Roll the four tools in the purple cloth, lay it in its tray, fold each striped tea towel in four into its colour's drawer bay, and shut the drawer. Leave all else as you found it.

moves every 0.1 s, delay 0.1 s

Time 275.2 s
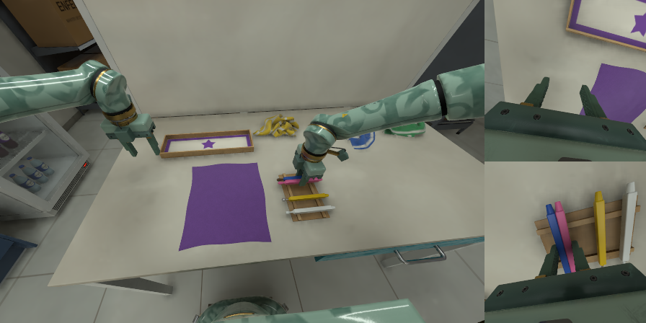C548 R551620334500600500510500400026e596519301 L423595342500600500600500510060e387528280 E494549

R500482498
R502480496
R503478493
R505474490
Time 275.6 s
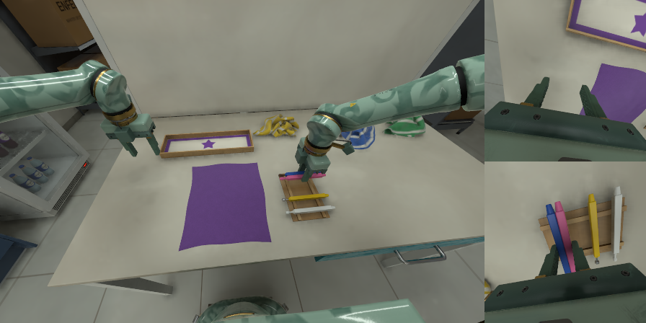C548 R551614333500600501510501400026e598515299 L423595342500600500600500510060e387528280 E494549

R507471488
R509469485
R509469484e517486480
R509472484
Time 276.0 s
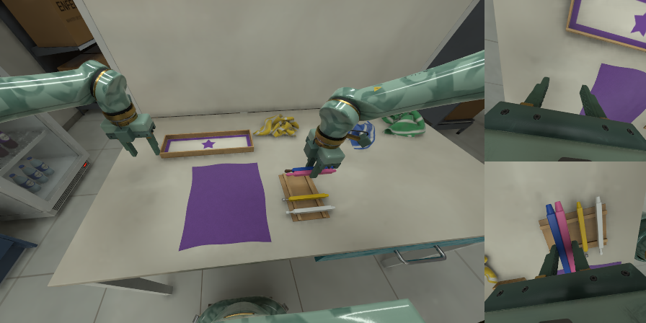C548 R554600328500600501510501400026e605506290 L423595342500600500600500510060e387528280 E494549

R508476486
R507483490
R505488494
R502494497
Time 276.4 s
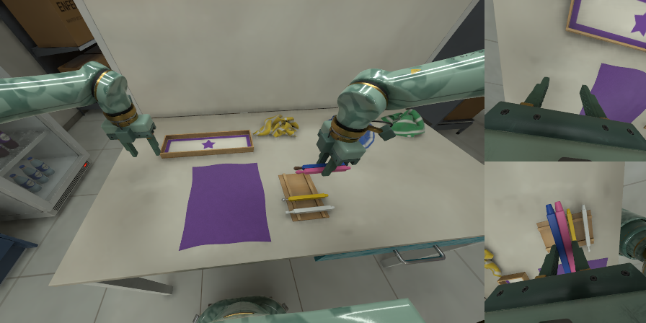C548 R557592323500600501510501400026e609504285 L423596342500600500600500510060e387528280 E494549

hold
hold
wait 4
R501499499
R504499497499502500500
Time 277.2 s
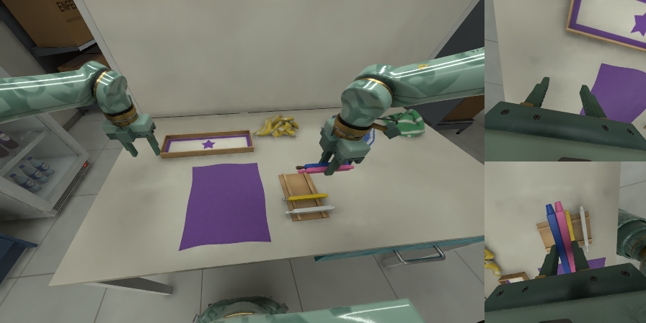C548 R558591323500600500510500400026e609503284 L423595342500600500600500510060e387528280 E494549

R509498495498505500500
R513497493497508501500
R517497491496510501500e515508488
R520497488495513501500
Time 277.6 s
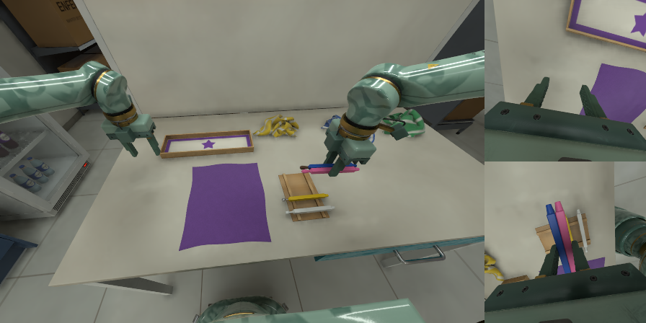C548 R562590320499600497501497400026e614505280 L423595342500600500600500510060e387528280 E494549

R522497484493515501500
R523497479491517502500
R522498474489518503500e523516476
R519499470487519505500e524522474
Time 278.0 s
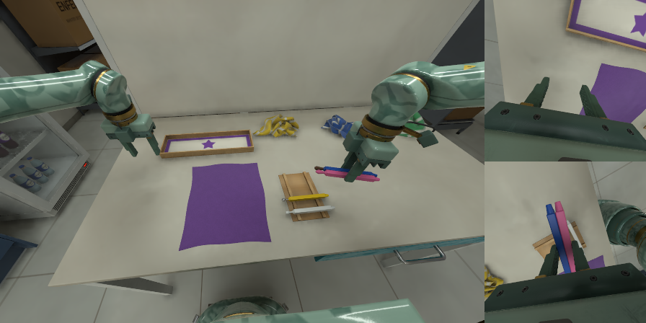C548 R571589313494599487479486403026e623510270 L423595342500600500600500510060e387528280 E494549

R515500467485520506500e523527474
R510500463483520508500
R503500460481519511500
R496499459479517513500
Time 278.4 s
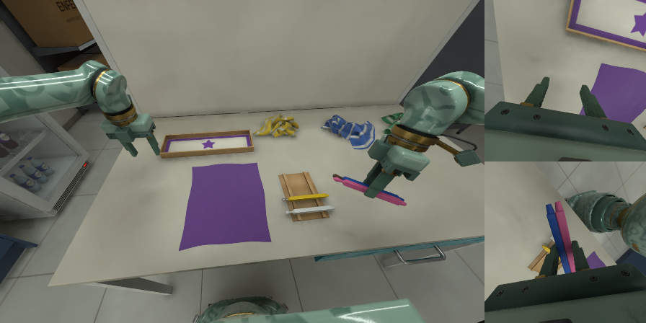C548 R576589301480594472457466416026e631519261 L423595342500600500600500510060e387528280 E494549

R490497461478515515500
R485496468479513517500
R481498480483511519500e502557481
R477502494488510520500e495562489
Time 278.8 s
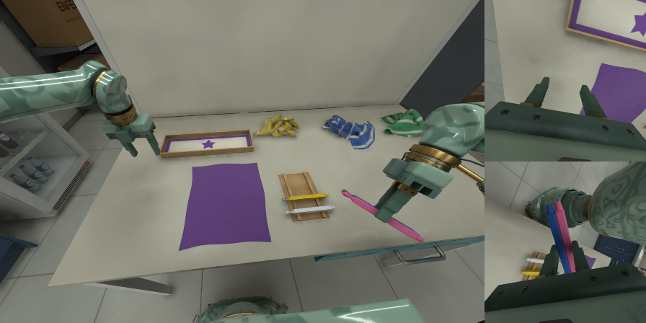C548 R573588286453575455452435442026e636539250 L423595342500600500600500510060e387528280 E494549

R470505506493507521500e487565499
R462505513495504521500e479566510
R452500516495499521500e470564522
R444495515496495520500e461558533
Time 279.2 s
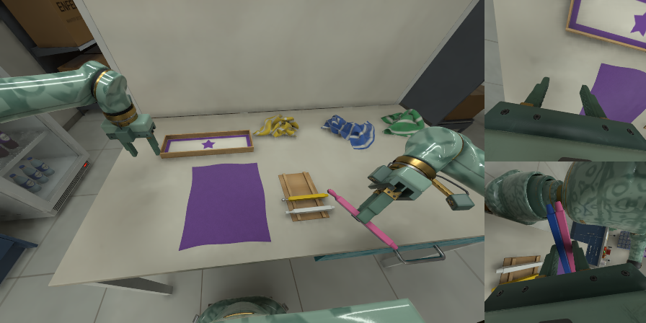C548 R560589287429551452469415456026e631566249 L423595342500600500600500510060e387528280 E494549

R439491515498491518500
R437492515501489513500
R437496517505489507500e455516551
R438502517510490502500e459501551
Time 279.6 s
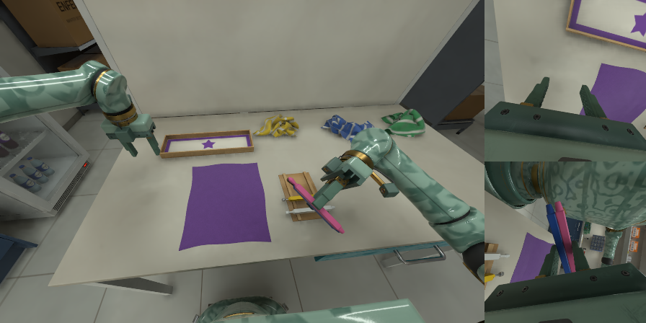C548 R535586293426530440497409458026e613586266 L423595342500600500600500510060e387528280 E494549

R441506516513490499500e461491549
R444507514515490496500e462483547
R447508512517490493500e462476545
R452510511518490492500e463470541
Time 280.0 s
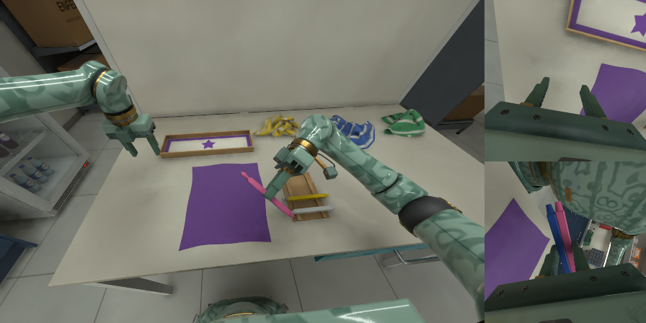C548 R507589300439543433505419442026e591581293 L423595342500600500600500510060e387528280 E494549

R458512511519491491500e465466536
R465513513521491489500e466462531
R472513515522492488500e467460527
R478512518522492488500e470459521
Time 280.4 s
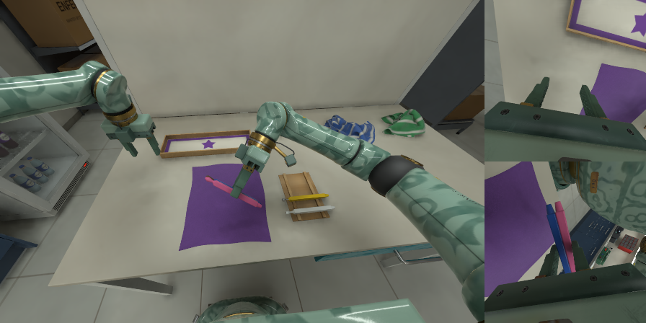C548 R492593304455565439505434425026e579569304 L423595342500600500600500510060e387528280 E494549

R484511521522493489500e472459517
R489509524522494489500e475460512
R494507526521495489500e476461509
R498503528519495489500e478463505
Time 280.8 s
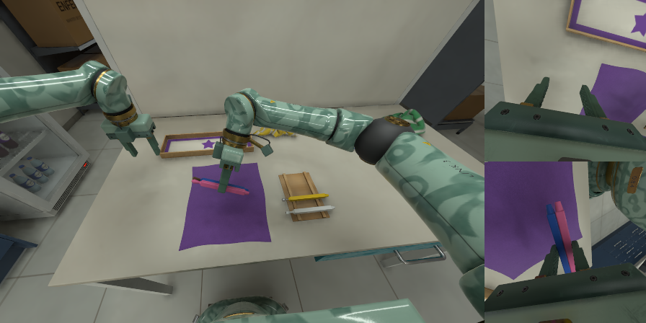C548 R484599312474588459505459409026e567552311 L423595342500600500600500510060e387528280 E494549

R500500528518496490500e480467503
R502498527517496491500e483470501
R503497524515497492500e487474499
R503495521513498494500e487478499
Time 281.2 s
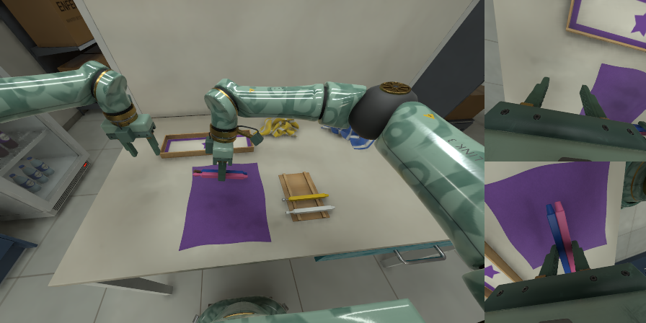C548 R484600324490598483507484402026e558538313 L423595342500600500600500510060e387528280 E494549

R503495518510498495500e491483498
R503496514508498496500e492488499
R502496509505499497500e494492499
Re499496499
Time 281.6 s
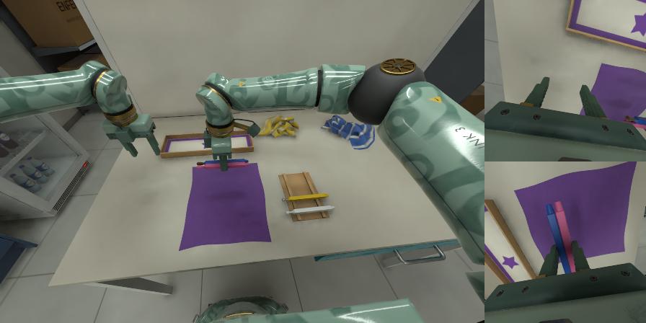C548 R485598333498600498510498400026e554530312 L423595342500600500600500510060e387528280 E494549

R501498501501500500500
hold
hold
hold
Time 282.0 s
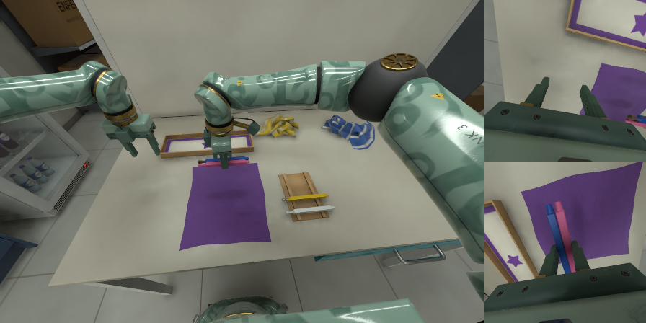C548 R486598334500600501510501400026e553529312 L423595342500600500600500510060e387528280 E494549

hold
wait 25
R500505499
R499511499
R499518499
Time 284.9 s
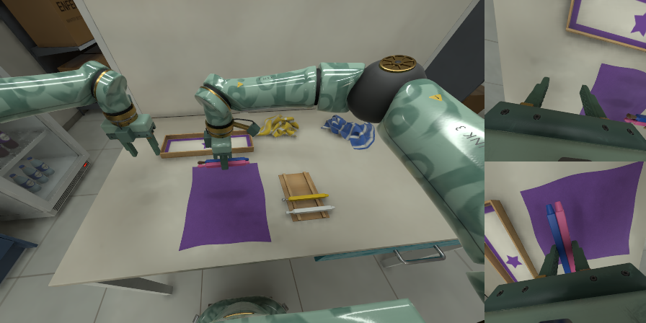C548 R486600334500600500510500400026e553530312 L423595342500600500600500510060e387528280 E494549

R500522498
R500526497
R500527498
R500528499
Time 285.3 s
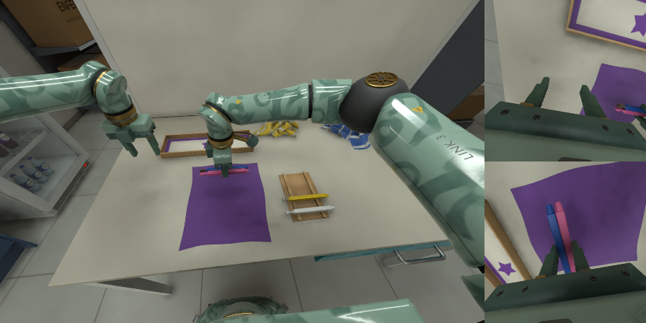C548 R485610333500600500510500400026e552535313 L423595342500600500600500510060e387528280 E494549

R500528499
R500525500
R500520500
R501515500500500500500
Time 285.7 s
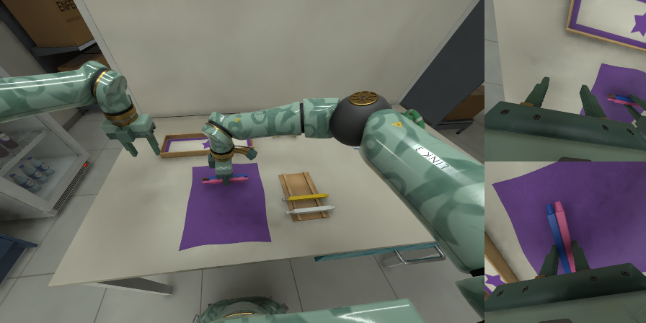C548 R485622333500600500510500400026e551544312 L423595342500600500600500510060e387528280 E494549

R500510500
hold
hold
hold
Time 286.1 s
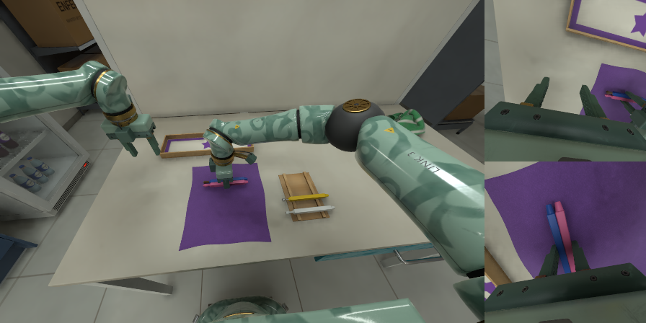C548 R485625333500600500510500400026e550546312 L423595342500600500600500510060e387528280 E494549

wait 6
R501500500
R501501500
R500502500
R500503500
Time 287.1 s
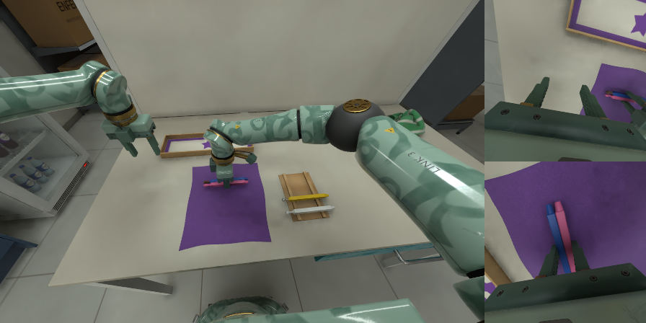C548 R485625333500600500510500400026e550546312 L423595342500600500600500510060e387528280 E494549

R500503500
R500503500
R500504500
R500504500
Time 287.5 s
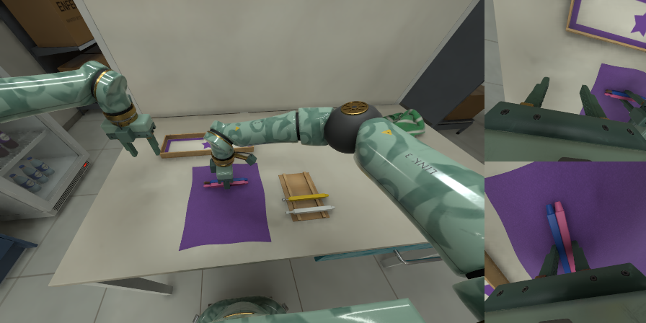C548 R485627334500600500510500400026e550547312 L423595342500600500600500510060e387528280 E494549

R500503500
R500499500
hold
hold
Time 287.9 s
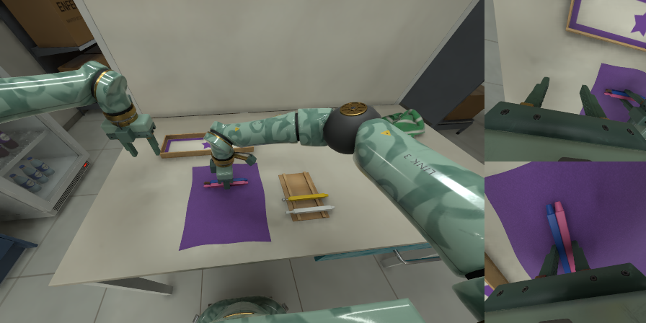C548 R485627334500600500510500400026e550547312 L423595342500600500600500510060e387528280 E494549

hold
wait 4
R501500499500500500515
hold
R501499500500500500514
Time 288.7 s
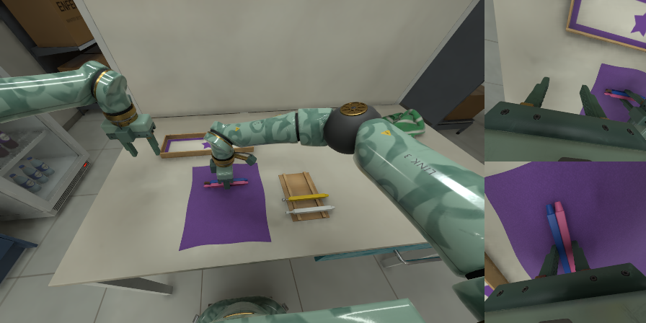C548 R485627334500600500510500400026e550547312 L423595342500600500600500510060e387528280 E494549

R500499500
hold
R500499499
R500497499500500500503
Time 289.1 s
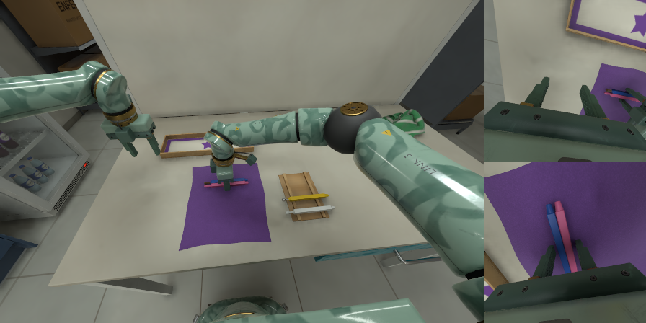C548 R485627334500600500510500400040e550547312 L423595342500600500600500510060e387528280 E494549

R501492499
R501486498
R502481498
R502480499500500500503
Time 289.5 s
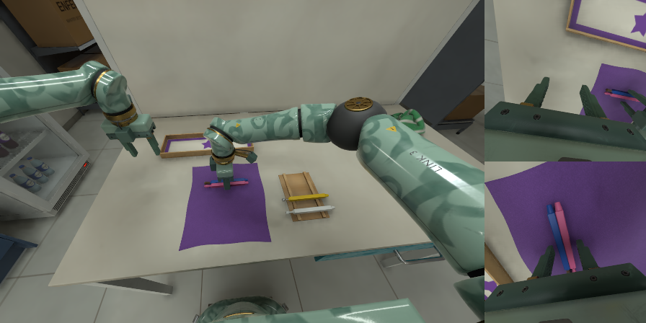C548 R486622333500600500510500400043e551544312 L423595342500600500600500510060e387528280 E494549

R502484499
R502489499
hold
hold
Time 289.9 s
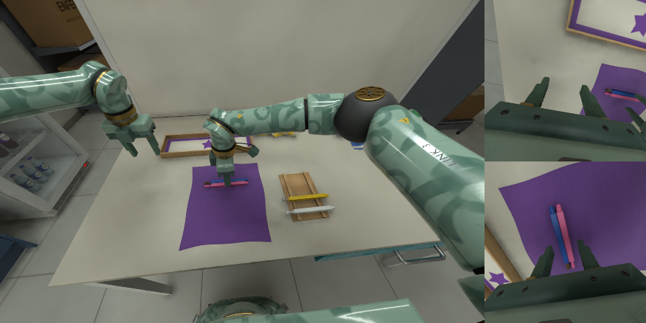C548 R486617333500600500510500400046e552541313 L423595342500600500600500510060e387528280 E494549

R500499499
hold
R503498498500500500505
R510496496
R518494494
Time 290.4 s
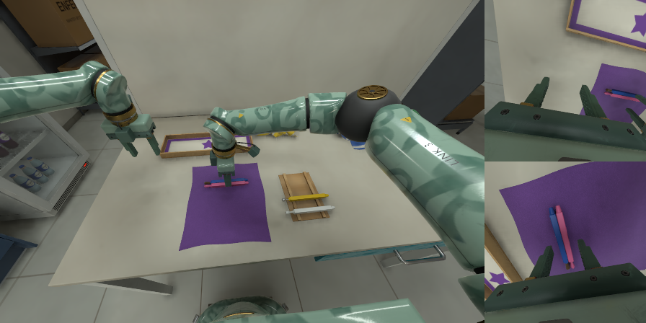C548 R488616332500600500510500400051e555540313 L423595342500600500600500510060e387528280 E494549

R526493491
R531492489500500500503
R535491488
R538491488500500500503
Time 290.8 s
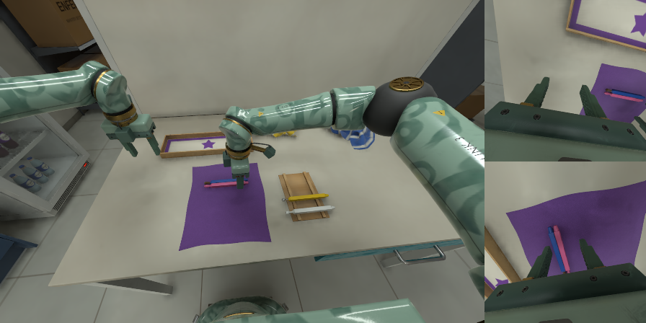C548 R499613329499600501510501400054e564537313 L423595342500600500600500510060e387528280 E494549

R539491487
R538492487499500499503
R536495487
R535497487499500499503
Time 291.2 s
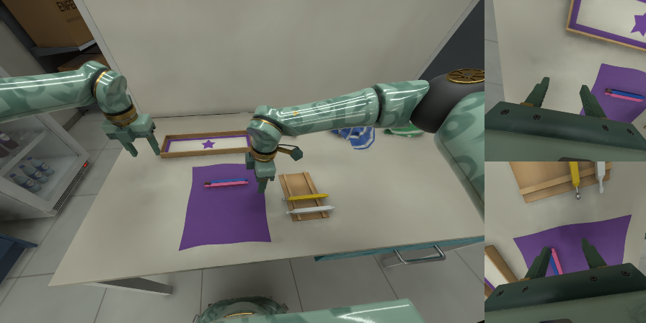C548 R514610324499600501510501400060e580533310 L423595342500600500600500510060e387528280 E494549

R535499487
R536501487500500500503
R538502488
R540504488500500500503
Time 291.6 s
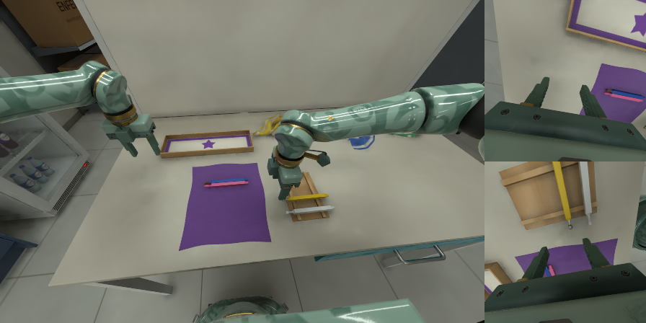C548 R530610319499600501510501400066e595532304 L423595342500600500600500510060e387528280 E494549

R540505489
R537506489
R532506490
R526506492499500499503
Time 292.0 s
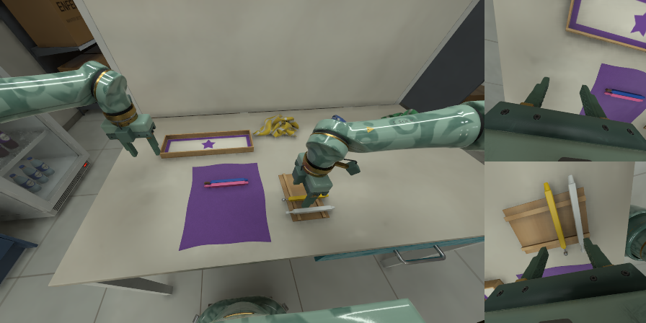C548 R546613314499600501510501400069e610533295 L423595342500600500600500510060e387528280 E494549

R518506494
R511507496
R506509498
R503510499
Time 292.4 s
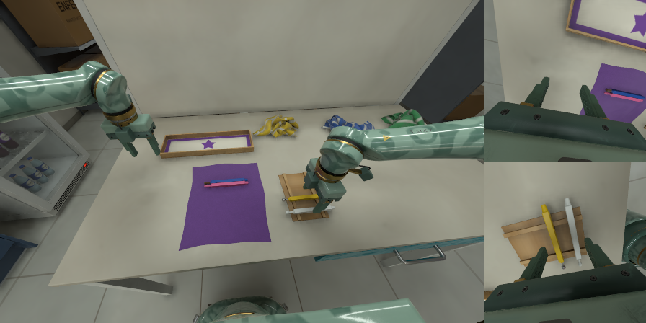C548 R553616312499600500510500400072e616535289 L423595342500600500600500510060e387528280 E494549

R501512499
R500513499
R500512499501500500500
R500510499
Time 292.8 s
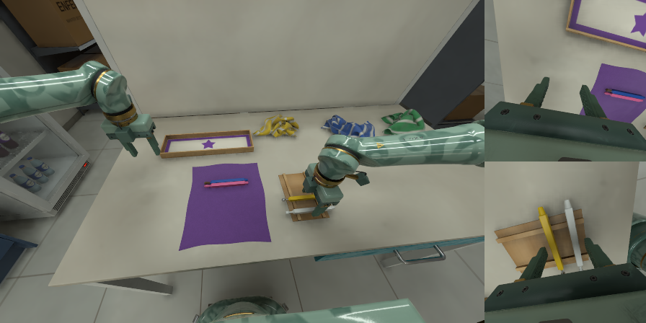C548 R553621312500600500510500400072e616537289 L423595342500600500600500510060e387528280 E494549

R499507500
R499504501
hold
hold
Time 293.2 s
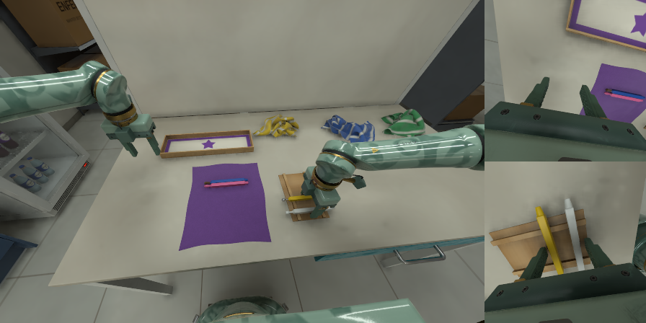C548 R553624312500600500510500400072e615538290 L423595342500600500600500510060e387528280 E494549

hold
R500499499500500500497
R500499499500500500507
R500499499500500500495
hold
R500500500
R500500500500500500505
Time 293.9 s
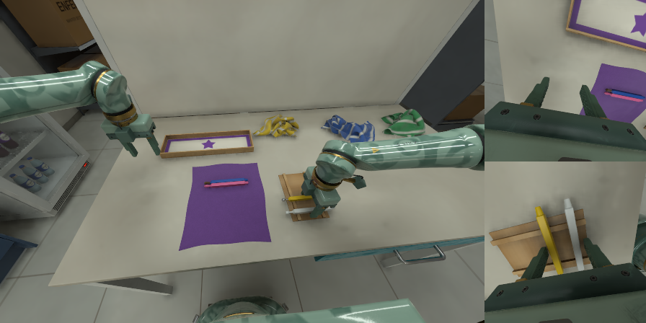C548 R553624312500600500510500400069e615538290 L423595342500600500600500510060e387528280 E494549

hold
hold
R500499499500500500494
hold
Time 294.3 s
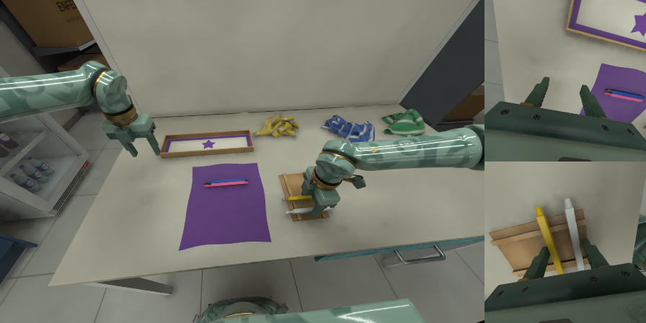C548 R553624312500600500510500400062e615538290 L423595342500600500600500510060e387528280 E494549

hold
R500500500
R500500500500500500493
hold
R500500499500500500493
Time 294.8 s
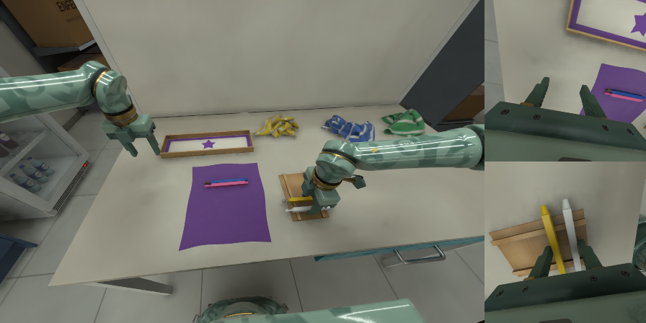C548 R553624312500600500510500400051e615538290 L423595342500600500600500510060e387528280 E494549

hold
hold
R501499500501501500494
hold
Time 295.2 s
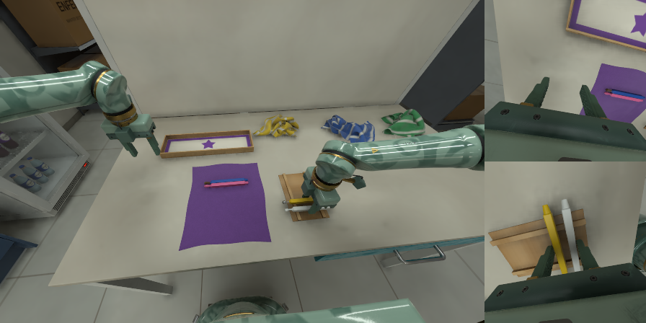C548 R553624312500600500510500400038e615538290 L423595342500600500600500510060e387528280 E494549

R500499500500500500500
hold
R500500500500500500494
R500500499
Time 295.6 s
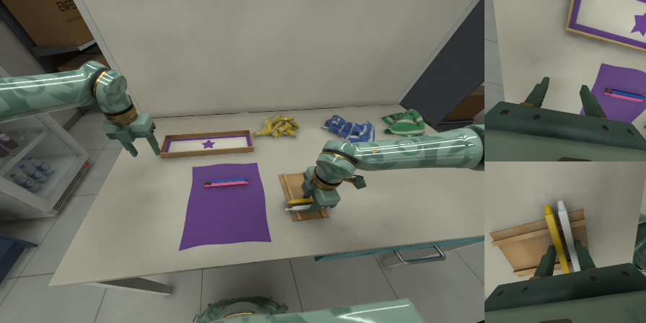C548 R553624312500600501509501400032e615538290 L423595342500600500600500510060e387528280 E494549

R500500499500500500495
hold
R500499500500500500496
hold
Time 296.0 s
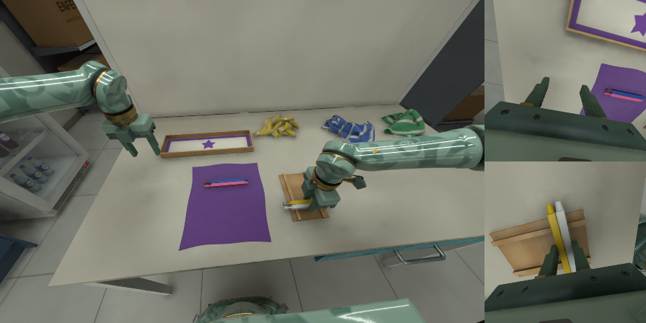C548 R553624312500600501509501400026e615538290 L423595342500600500600500510060e387528280 E494549

hold
R500500499500500500505
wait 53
R500495500
R499491500
R498487500
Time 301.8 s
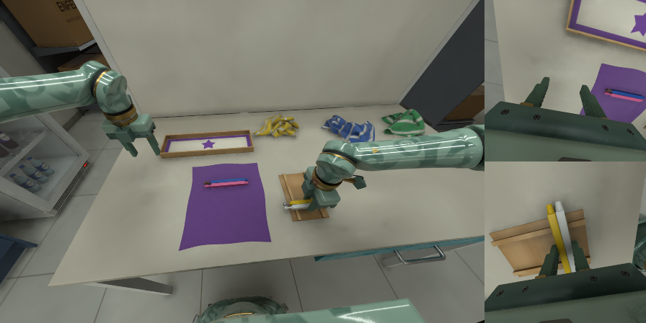C548 R553623312500600501509501400026e615538290 L423595342500600500600500510060e387528280 E494549

R498486500
R498486501
R497488502
R490490503
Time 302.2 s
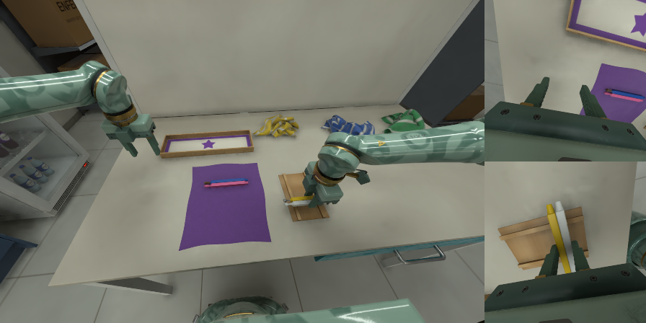C548 R552618312500600501509501400026e616536289 L423595342500600500600500510060e387528280 E494549

R482491505
R470492509
R460493512
R452495513
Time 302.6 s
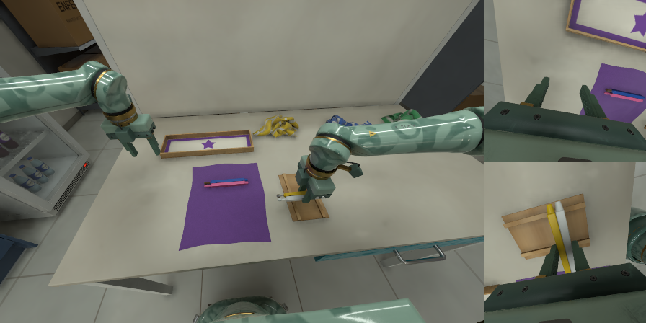C548 R542614316500600500509500400026e606534298 L423595342500600500600500510060e387528280 E494549

R447495514e453497528
R446495514
R447496514
R452497513
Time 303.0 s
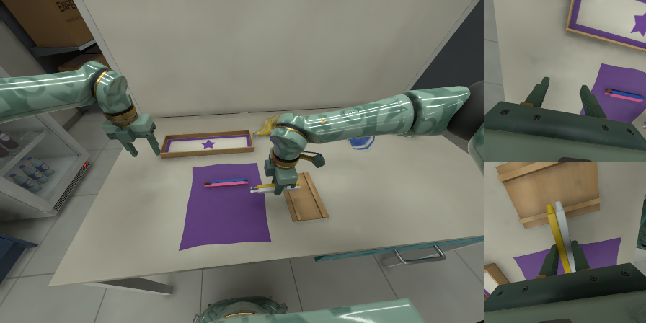C548 R523612321500600500509500400026e590533307 L423595342500600500600500510060e387528280 E494549

R459498513
R466500512
R470503511
R472507510
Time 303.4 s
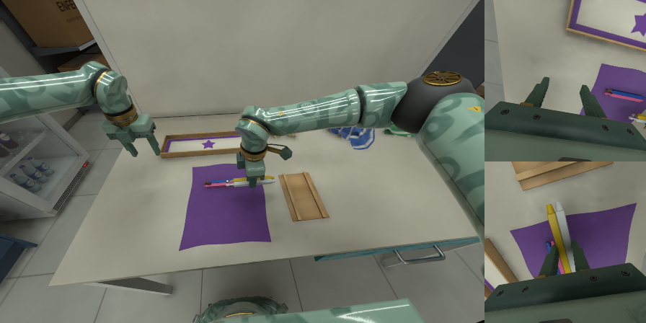C548 R504612327500600500509500400026e569536312 L423595342500600500600500510060e387528280 E494549

R473510509
R475513508
R478514508
R481513508501499500500
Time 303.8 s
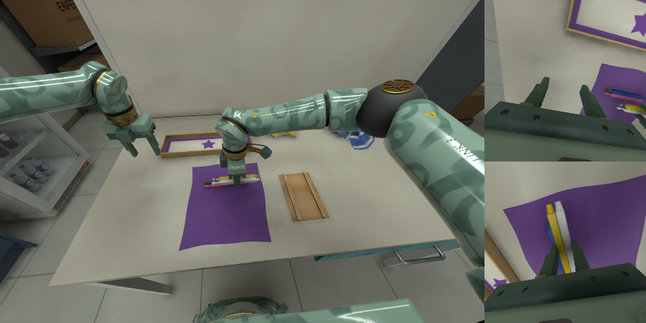C548 R493616330500600500509500400026e560539313 L423595342500600500600500510060e387528280 E494549

R485512507
R489509506
R493506504
R497502502
